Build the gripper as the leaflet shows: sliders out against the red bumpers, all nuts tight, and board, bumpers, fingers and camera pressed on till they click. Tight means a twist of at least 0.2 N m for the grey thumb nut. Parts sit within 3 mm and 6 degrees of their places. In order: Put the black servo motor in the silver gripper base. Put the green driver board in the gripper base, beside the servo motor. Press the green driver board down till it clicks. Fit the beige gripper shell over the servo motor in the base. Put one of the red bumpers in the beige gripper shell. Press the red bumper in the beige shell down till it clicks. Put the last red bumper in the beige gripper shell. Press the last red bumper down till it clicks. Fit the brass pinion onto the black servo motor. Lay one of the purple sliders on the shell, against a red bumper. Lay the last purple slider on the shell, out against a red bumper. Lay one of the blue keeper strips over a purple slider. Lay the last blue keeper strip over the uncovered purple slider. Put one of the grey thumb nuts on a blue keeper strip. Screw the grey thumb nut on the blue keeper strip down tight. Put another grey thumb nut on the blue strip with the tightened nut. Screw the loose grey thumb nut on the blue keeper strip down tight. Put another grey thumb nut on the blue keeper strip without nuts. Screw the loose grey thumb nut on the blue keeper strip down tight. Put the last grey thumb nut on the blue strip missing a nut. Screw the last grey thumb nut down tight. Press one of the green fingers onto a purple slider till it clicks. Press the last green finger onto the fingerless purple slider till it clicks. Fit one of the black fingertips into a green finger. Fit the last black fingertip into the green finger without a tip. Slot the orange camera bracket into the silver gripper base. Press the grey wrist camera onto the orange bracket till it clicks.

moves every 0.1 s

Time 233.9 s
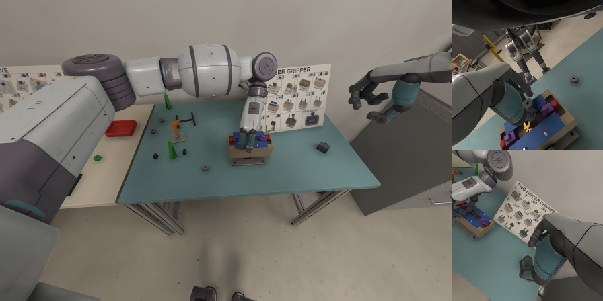C551 R595565337500600500473500596014t524534633i526582635m509554593e670531221 L519608349500600497510503599028t523466653i534417654m509419654e423547343 E511551

hold
L500499500500491500500
L500499500500470500500e471502493
L499499500500451500500e452501488
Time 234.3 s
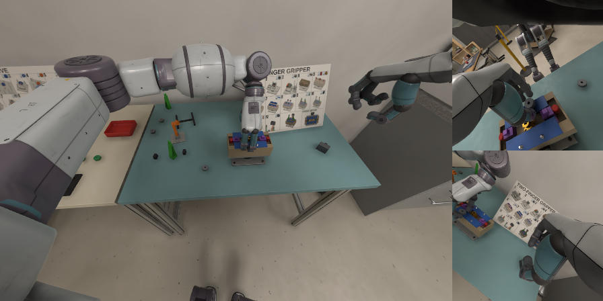C551 R595565337500600500473500596014t524534633i526582635m509554593e669531221 L519608349500600498484502599028t522466653i534417654m509418655e419547342 E511551

L497499500500442499500
L497498499500441498500e438498479
L498498499500442498500
L499498499500446498500e448487477
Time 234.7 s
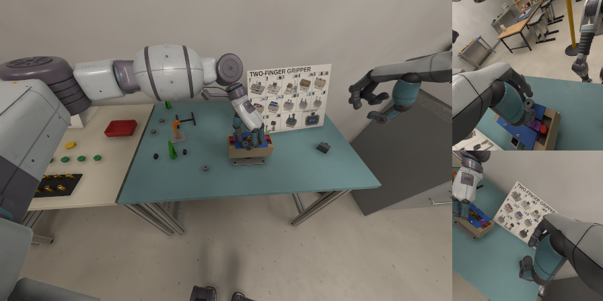C551 R595564337500600501473500596014t524534633i526582635m509554593e670531221 L519607349500600498418501557028t522466653i534417654m509418655e397545334 E511551

L500500499500453498500
L500499500500460498500
L499502499500464498500e477484487
L499500499501475498500
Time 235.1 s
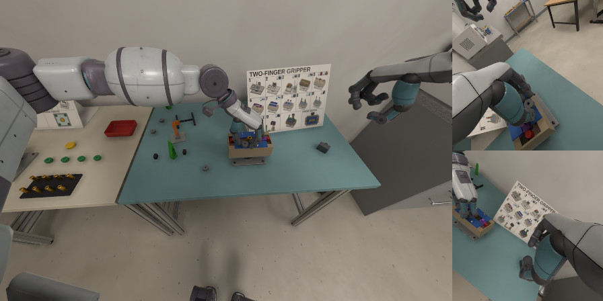C551 R595565337500600500473500596014t524534633i526582635m509554593e670531221 L518607349502600499400502506028t522466653i534417654m509418655e384539328 E511551

L500500499501488499500i500501500
hold
hold
hold
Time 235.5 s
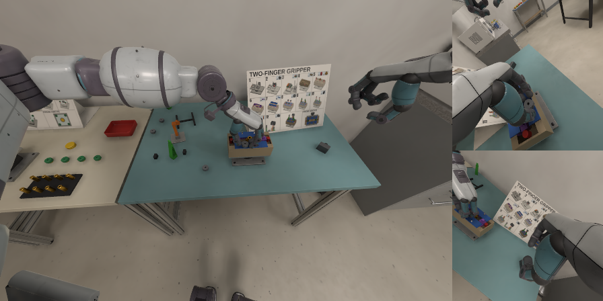C551 R595565337500600500473500596014t524534633i526582635m509554593e669531221 L519607349502600499400502500028t522466653i534418654m509418655e383537327 E511551

hold
hold
L499499500
L499499500
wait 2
Lt500498500i500502500m500502500
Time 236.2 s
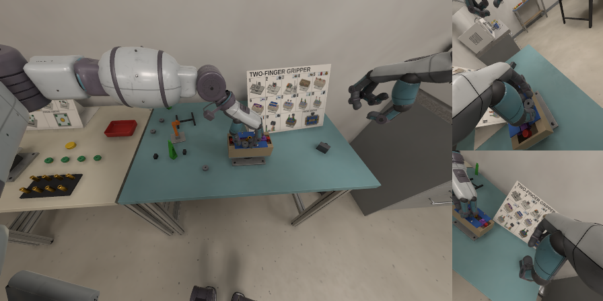C551 R595565337500600500473500596014t524534633i526582635m509554593e670531221 L518607349502600500400502500028t522466653i534418654m509418655e382537327 E511551

L500500500500501500500t500496500i500504500m500505500
Li500504500
L500500500500504500500t500496500i500504500m500505500
L500500500500516500500t500501500i500504500m500505500e505515503
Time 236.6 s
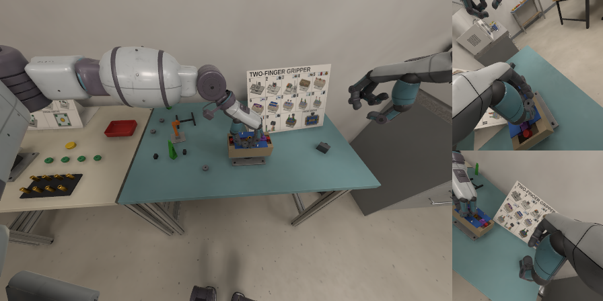C551 R595565337500600500473500596014t524534633i526582635m509554593e670531221 L518607349502600500400502505020t522463653i534422655m509423655e383538327 E511551

L500501500500529500500t500497499i499502499m500502499
L500502501499537500500t501487496i498506498m500506497
L501501500499543500500t502476493i498510497m500510495e532515516
L501501499500548500500t501475492i498512496m500511495
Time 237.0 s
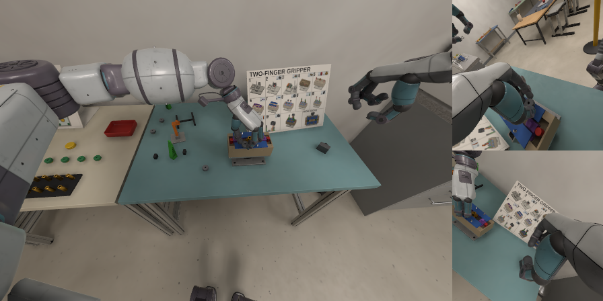C551 R595565337500600500473500596014t524534633i526582635m509554593e670531221 L518607350503600499417503555016t525460652i533422655m508426654e390546331 E511551

L501501499500553501500i498514495e551508522
L500501498500557502500t496477492i498515495
L500501498500560502500t493478492m500507497e562499521
L499501497500560502500t491478492i498516495
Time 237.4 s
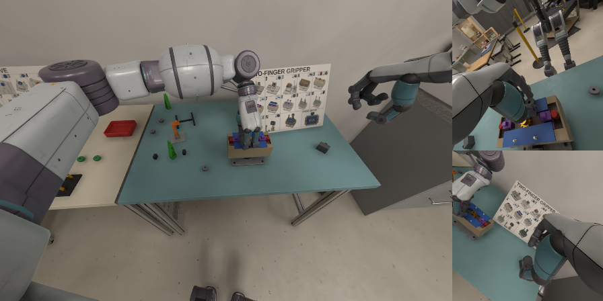C551 R595565337500600500473500596014t524534633i526582635m509554593e669531221 L519608350503600498480503598013t530459652i533420655m508432652e411549339 E511551

L498501498500544502500t490478492m501502499e545493512
L497501499500522502500
Lt485478492m501497502
hold
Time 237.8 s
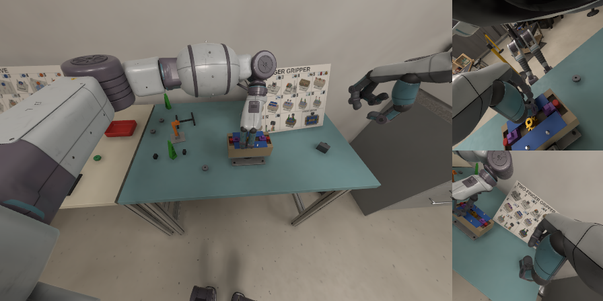C551 R595565337500600500473500596014t524534633i526582635m509554593e669531221 L520607349502600497509503600011t526458652i533420655m508434651e422547342 E511551

hold
Lt496486495i499512496m501498500
Lt501497499i500503499m500500499
Lt503501500i499500500
Lt502501500i499499500m500499500
Lt501501500
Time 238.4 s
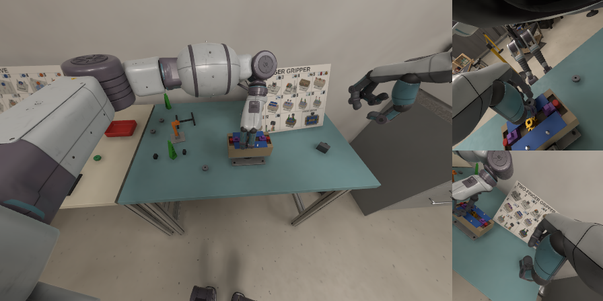C551 R595565337500600500473500596014t524534633i526582635m509554593e669531221 L520607349502600497509503600014t526461652i533419655m507434650e422547342 E511551

Li500499500m500497501
Lt501503500i500496500m500494501
Lt501503500i500495500m500492502
Lt501503500i500497500m501491502
L496501499t500501500i500501500m501490503
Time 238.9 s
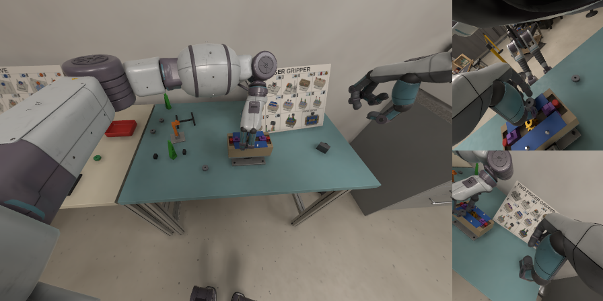C551 R595565337500600500473500596014t524534633i526582635m509554593e669531221 L520607349502600497509503600020t527464652i533414655m507433649e422547342 E511551

Lt500499500m501490503
Lm501490504
Lm501495502
Lm500501500
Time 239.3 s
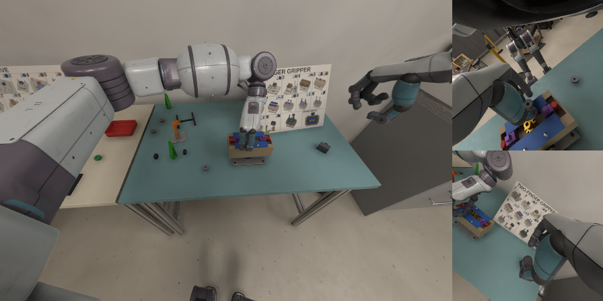C551 R595565337500600500473500596014t524534633i526582635m509554593e670531221 L519608349501600497509503600024t527464652i533416655m508423653e423547342 E511551

Lm499505499
hold
Lt500499500m499505499
L499497500500499500500t498502500i500498500m500499500
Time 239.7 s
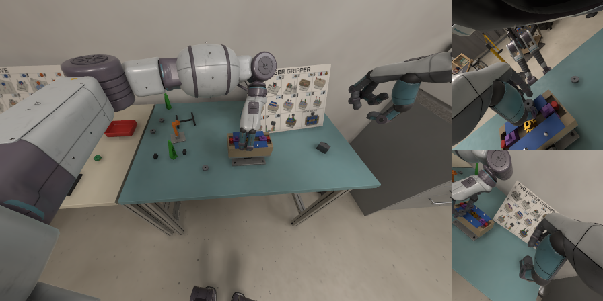C551 R595565337500600500473500596014t524534633i526582635m509554593e669531221 L519608349501600497509503600023t527464652i533416655m507425652e422547342 E511551

L497488500500495500500t496507501i500496500m501490501
L494481499500490500500t494508500m502487501
L487482497500485500500t496506501m501489502
L482489495500483500500t498502500m501495501
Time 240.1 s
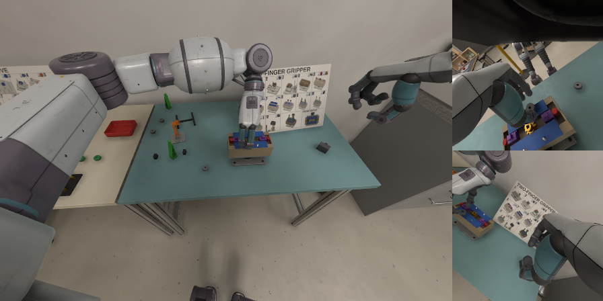C551 R595565337500600500473500596014t524534633i526582635m509554593e669531221 L516602348501600497497503600038t522471653i533413655m509414654e416545341 E511551

L477494495500481500500e461496489
L477498494500481500500e460497487
L477500494499481500500e459499485
L478502494499481499500e459502483
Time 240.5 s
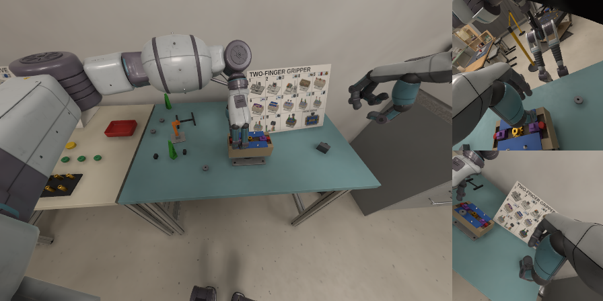C551 R595565337500600501473500596014t524534633i526582635m509554593e670531221 L508600346501600498471502596038t522471653i533412655m509412654e401544336 E511551

L477504494499481499500e460502482
L477504494500481500500e460501480
L477506494500481500500e462502479
L478506495500481499500e464503478
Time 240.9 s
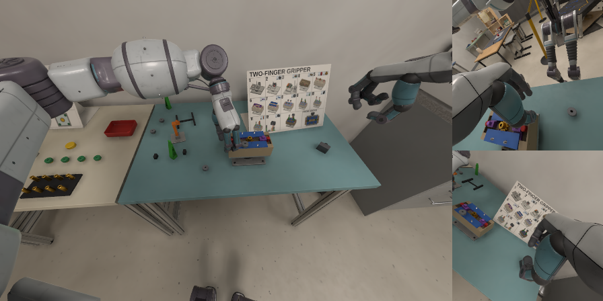C551 R595565337500600501473500596014t524534633i526582635m509554593e670531221 L499602344501600498446502584038t522471653i533412655m509412654e385544328 E511551

L479509494499481499500e464502477
L479509494499481499500
L480510495500481500500
L480511495500481500500
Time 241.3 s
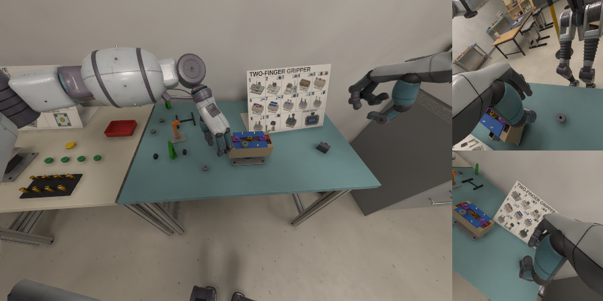C551 R595565337500600500473500596014t524534633i526582635m509554593e669531221 L490606342502600498426502567038t522471653i533412655m509412654e371545319 E511551

L481512495500482500500
L482513495500482499500
L483515496500481499500e474501474
L484517495500481500500e476499475
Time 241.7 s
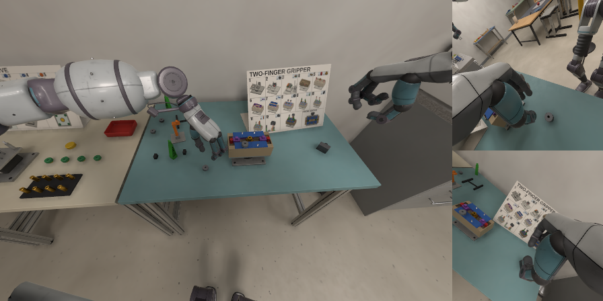C551 R595565337500600500473500596014t524534633i526582635m509554593e670531221 L483611340502600499411503545038t522471653i533412655m509412654e360546308 E511551

L487518496500481500500
L490520497500481499500
L493521498500481499500
L495519499501483500500
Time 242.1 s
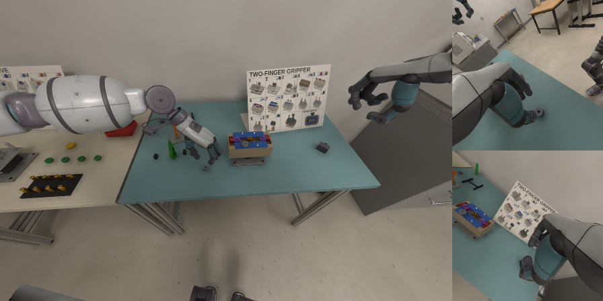C551 R595565338500600500473500596014t524534633i526582635m509554593e670531221 L478619339503600499402503520038t522471653i533412655m509412654e353547300 E511551

L498512500501490500500
hold
hold
L500500500
hold
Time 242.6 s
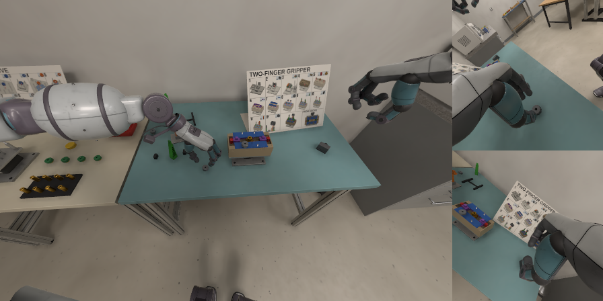C551 R595565338500600500473500596014t524534633i526582635m509554593e669531221 L478622338502600500401503511038t522471653i533412655m509412654e351548298 E511551

L500503500
L500513499
L500522499e503505503
L500526500
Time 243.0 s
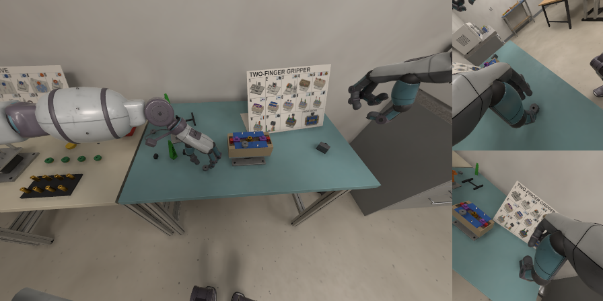C551 R595565337500600500473500596014t524534633i526582635m509554593e670531221 L478627338502600499401503511038t522471653i533412655m509412654e352549298 E511551

L501522501
L500517500
L500511500
L500506500
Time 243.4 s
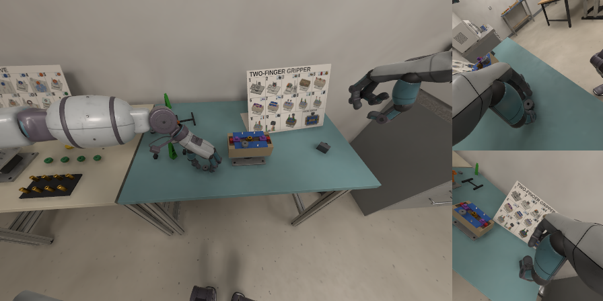C551 R595564337500600500473500596014t524534633i526582635m509554593e669531221 L478634338502600499401502511038t522471653i533412655m509412654e353551299 E511551

L500502500
hold
hold
Lt500499500i500503499
Lt500496500i500506499m500504500
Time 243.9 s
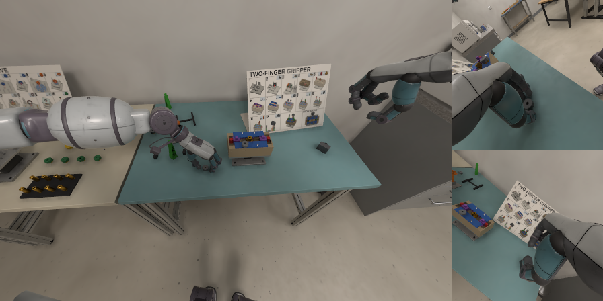C551 R595565337500600500473500596014t524534633i526582635m509554593e669531221 L478634338502600500401503511037t522471653i533414655m509413654e353552299 E511551

Lt500495500
Li501504500m500504500
Lt499496500i501504500m500505500
Lt499497500
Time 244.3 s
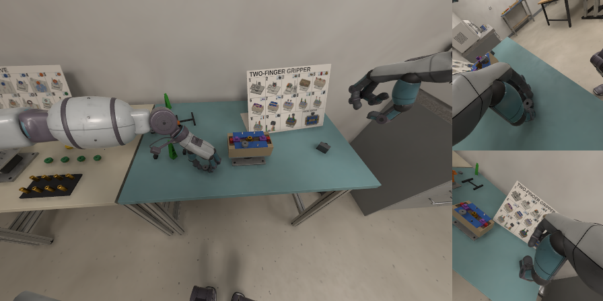C551 R595565337500600500473500596014t524534633i526582635m509554593e669531221 L478634338502600500401503511026t522465653i534420654m509418654e353552299 E511551

Lt500497500i500504500m500505500
Lt500496500i500504500m500505500
Lt500496500i500504500m500505500
Lt500501500i500504500m500501500
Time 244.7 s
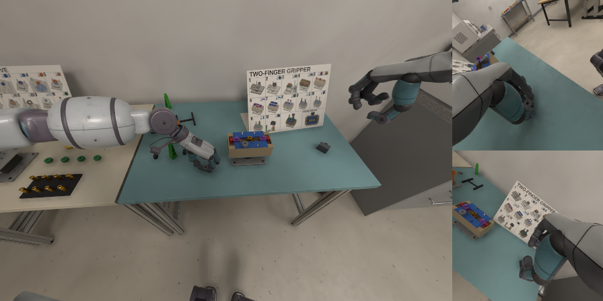C551 R595565337500600500473500596014t524534633i526582635m509554593e669531221 L478634338503600500401503511020t521463654i534424655m509423655e353552299 E511551

Lt500497499i499501500m500501499
Lt501491497i499503499m500503498
Lt501485496i499504498m499506498
L500499500i499505498
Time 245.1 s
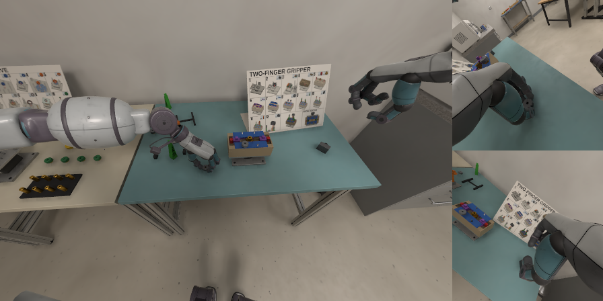C551 R595565337500600500473500596014t524534633i526582635m509554593e670531221 L478634338502600500401503511018t522461653i534424654m509423654e353552299 E511551

L500496500t501487497i499506498
L500492500
L500488500m500506497
L500484500
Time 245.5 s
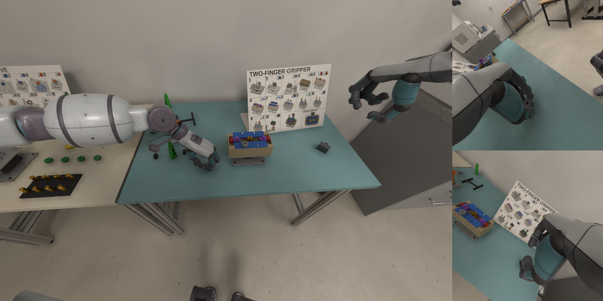C551 R595565337500600500473500596014t524534633i526582635m509554593e669531221 L478631338503600500401503511017t521461653i534424654m509423654e352551298 E511551

L500480500
L500484500
L500492500
hold
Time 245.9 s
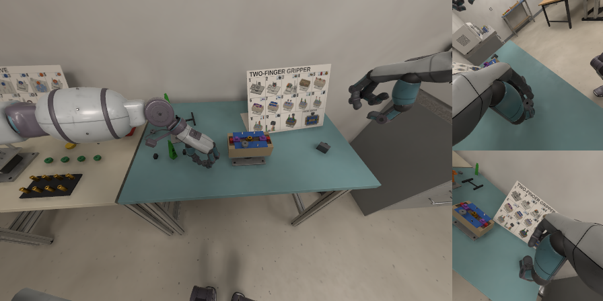C551 R595565337500600500473500596014t524534633i526582635m509554593e669531221 L478626338503600500401503511017t521461653i534424654m509423654e352549298 E511551

hold
hold
L503484500500495500500e497490498
L506468501500488500500e495484496
L515457503500483500500e499482501
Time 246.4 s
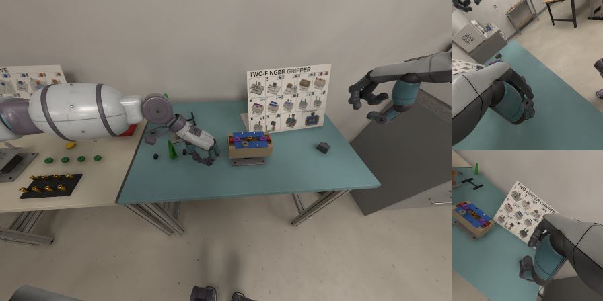C551 R595565338500600500473500596014t524534633i526582635m509554593e670531221 L479620339503600500400503504017t521461653i534424654m509423654e351546297 E511551

L524459503500481500500e508487510
L535462507500480500500e517487521
L541468509500480500500e523488528
L546476510500480500500e533491535
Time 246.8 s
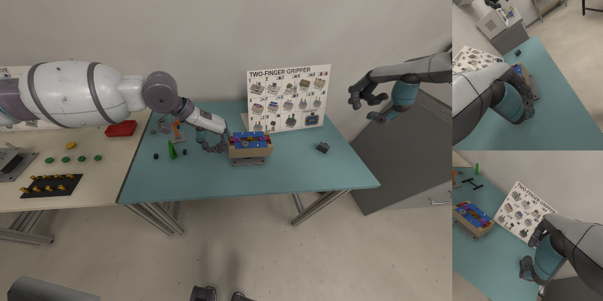C551 R595565337500600500473500596014t524534633i526582635m509554593e670531221 L491604341502600500403502477017t521461653i534424654m509423654e356541305 E511551

L549482510501480500500e539493538
L552488510501480500500e544496540
L552493510501480500500e549499540
L551499510501481500500e552503538
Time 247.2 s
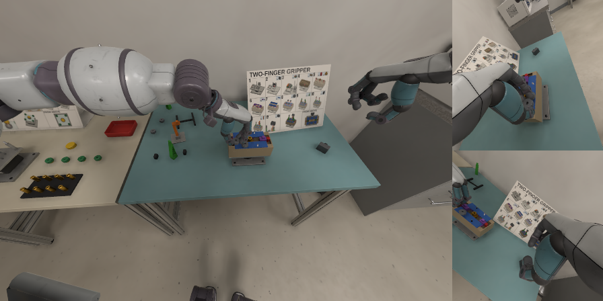C551 R595565338500600500473500596014t524534633i526582635m509554593e670531222 L511599345501600500413501451017t521461653i534424654m509423654e374539321 E511551

L548503510501482500500e552506534
L541507508501485500500e546508527
L532510506501487500500e537509520
L521514503501490500500e527510513
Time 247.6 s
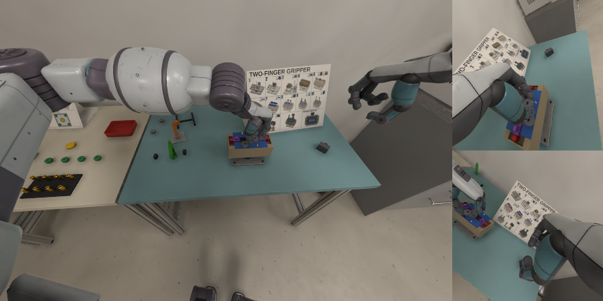C551 R595565338500600500473500596014t524534633i526582635m509554593e669531221 L528601349501600500426501433017t521461653i534424654m509423654e392541332 E511551

L512515502501492500500
L505511502
hold
hold
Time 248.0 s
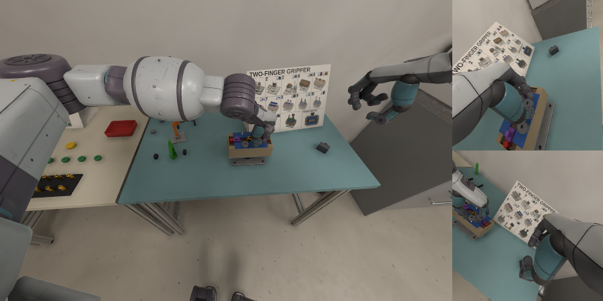C551 R595565338500600500473500596014t524534633i526582635m509554593e669531221 L531605350501600500431501428017t521461653i534424654m509423654e397544334 E511551

L500500499
hold
hold
L499501501499500499500t500488497i499507498m500506498
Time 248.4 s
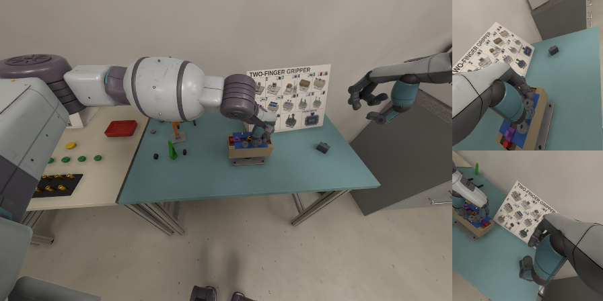C551 R595565338500600500473500596014t524534633i526582635m509554593e669531221 L531605350501600501431501428017t521461653i534424654m509423654e397544334 E511551

L499502502497500497500
L499504502
L499504501
L500505499
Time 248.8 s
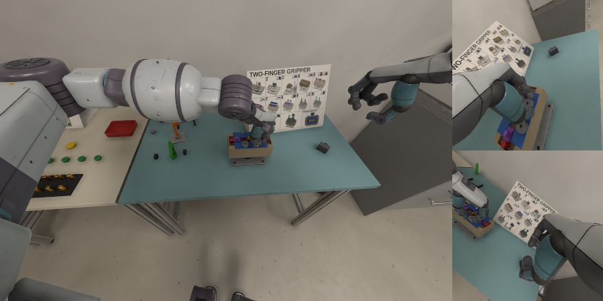C551 R595565338500600500473500596014t524534633i526582635m509554593e670531221 L531607350504600498431501428017t521461653i534425654m509423654e395546333 E511551

L500505499
hold
hold
hold
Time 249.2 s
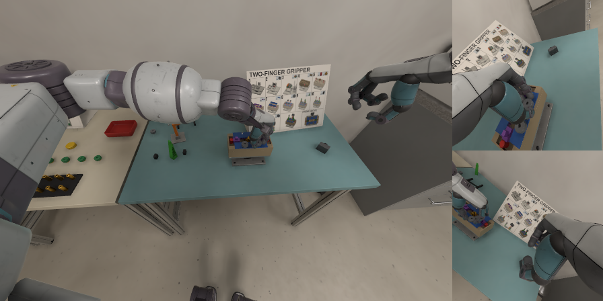C551 R595565338500600500473500596014t524534633i526582635m509554593e669531221 L531608350504600498431501428017t521461653i534424654m509423654e395546333 E511551

L500501500500514500500t501485496i498507498m500507498e494492498
L500502500500529501500t502482494i498509497m500509497e490481497
L499501501500537500500
L499501501499536500500e497475499
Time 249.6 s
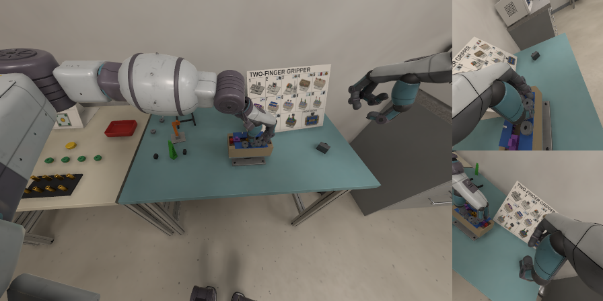C551 R595565338500600500473500596014t524534633i526582635m509554593e670531221 L531607350502600498409501459017t521461653i534424654m509423654e393541332 E511551

L499501501499534500500e504470502
L500501501500532500500t502482495i498510497
L500501501500532499500e509501504
L500501501499534499500t501481494
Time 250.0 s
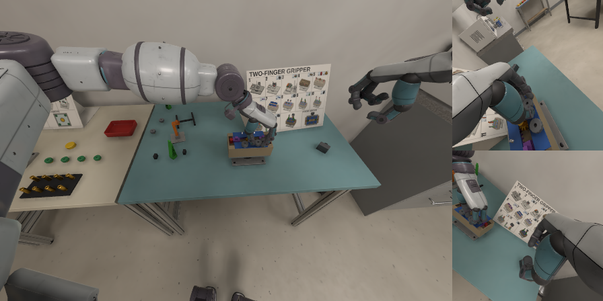C551 R595565337500600500473500596014t524534633i526582635m509554593e669531221 L531607350502600498400502502017t521461653i533424654m509423654e394534333 E511551

L500501501499536499500
L501501501499538500500
L501501501500543500500t501482495e532519512
L501501501500548500500
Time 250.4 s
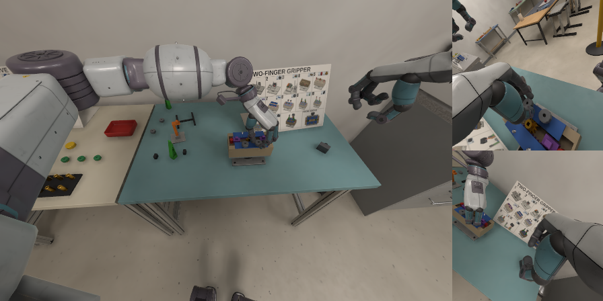C551 R595565337501600500473500596014t524534633i526582635m509554593e670531221 L531607350502600498417503555017t521461653i533424654m509423654e403543337 E511551

L501501501500553500500e550512515
L502501501500557500500
L502500501500559500500t502484495i499509497e563500514
L502501500500559501500i499508497
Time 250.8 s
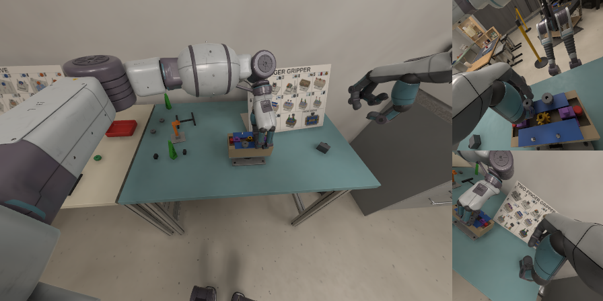C551 R595565337501600500473500596014t524534633i526582635m509554593e670531221 L532607350503600497480503598017t521461653i534424654m509423655e423547342 E511551

L502500500500545501500m499508497e548493507
L502500500500523502500
Lt500484495
L500500500501501501500
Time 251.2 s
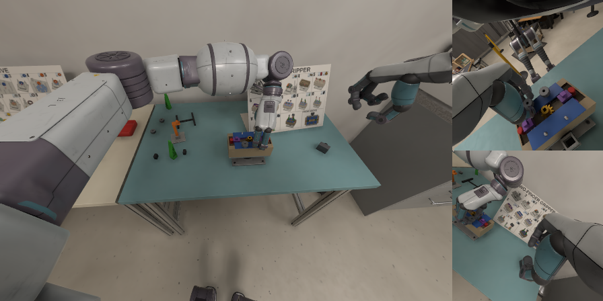C551 R595565338500600500473500596014t524534633i526582635m509554593e670531221 L532608350501600497510503599017t522461653i534424654m509424654e435546344 E511551

Lt500483494i498509497
Lt500488496i499507498m500506497
Lt500496499i500502499m500502499
Lt500501500i500499500m500499500
L500500500500499500500
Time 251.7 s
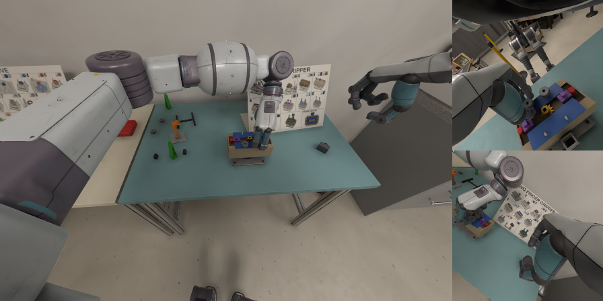C551 R595565338500600500473500596014t524534633i526582635m509554593e670531221 L532608350501600497510503599019t522462653i534423654m509423654e435545344 E511551

L500500500500494500500t500501500i500499500m500499500
L500500500500475500500i500499500m500499500
L500499500500455500500t500502500i500497500m500497500e455503494
L498498500500444499500t500502500
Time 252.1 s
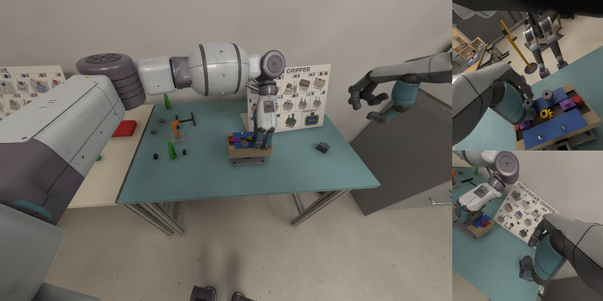C551 R595565337500600500473500596014t524534633i526582635m509554593e669531221 L532607350500600498478502598023t522464653i534421654m509421654e427546343 E511551

L497498500500442499500t500502500i500498500e437496486
L498497499500444498500t500501500m500498500
L499497499500446498500e446485483
L500499499500453498500t499500500
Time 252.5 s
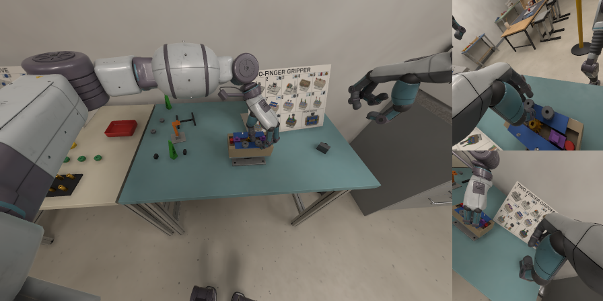C551 R595565338500600500473500596014t524534633i526582635m509554593e670531221 L532607351500600499416501554026t522466653i534419654m509419654e405543338 E511551

L500499500500460498500e468480488
L499500499500465498500i499499500
L499500499501466498500
L499500499501468499500
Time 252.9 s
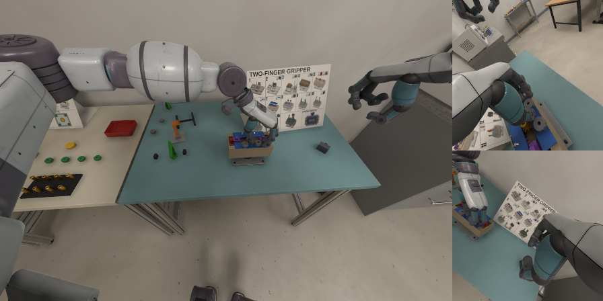C551 R595565337500600500473500596014t524534633i526582635m509554593e670531221 L531607350502600499400502505027t521466653i534418654m509418654e395534334 E511551

L500499499501469499500
L500500499501469499500
L500500499501468500500
L500500500501466500500
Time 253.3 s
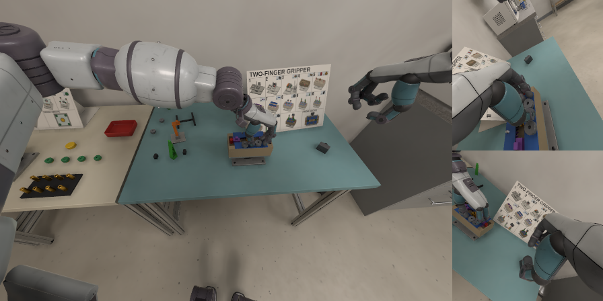C551 R595565338500600500473500596014t524534633i526582635m509554593e670531221 L531607350502600499408501462027t521466653i533418654m509418654e393531333 E511551

L501499500501464500500
L501500500501462500500
L501500499501457500500e529510512
L501500500501451501500
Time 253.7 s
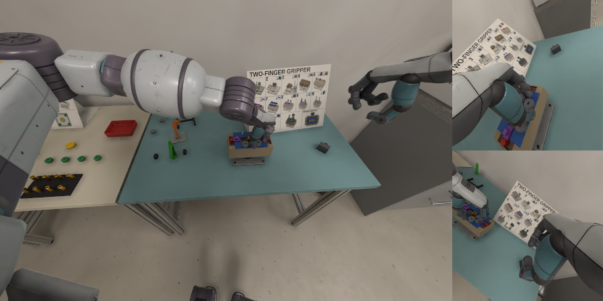C551 R595565338500600500473500596014t524534633i526582635m509554593e670531221 L531607350502600499440500420027t521466653i533418654m509418654e399535336 E511551

L502500500502446501500e556507519
L502502500502445502500e563508519
L502501500502461502500
hold
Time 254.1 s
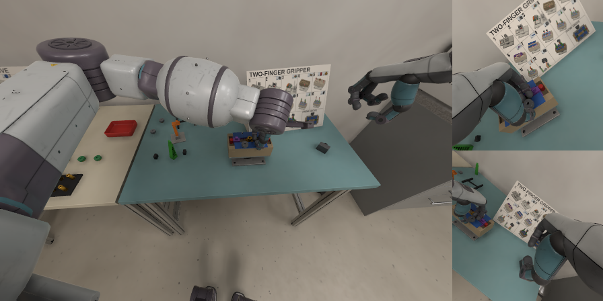C551 R595565338500600500473500596014t524534633i526582635m509554593e669531221 L531607350502600500504500400027t521466653i533418654m509418654e418539342 E511551

hold
hold
hold
Lt500498500i500502500m500503500
